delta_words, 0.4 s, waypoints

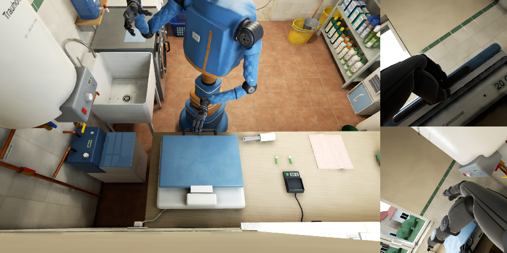R -234 579 863, 72 -4 -70, -69 12 -71, 96, tips 17 -13 122, 29 106 124, 6 107 125, -18 107 121. L 31 1096 534, -20 58 -79, 15 81 57, 11, tips 17 -33 122, 25 -59 123, 6 -62 124, -15 -77 121. Camera 2075, 0 89 46, 100 0 0

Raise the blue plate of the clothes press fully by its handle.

R right 0 tipaway 0 L up 38 near 3 tipaway 0 close 11t501484495i500505499m500503499r500504499
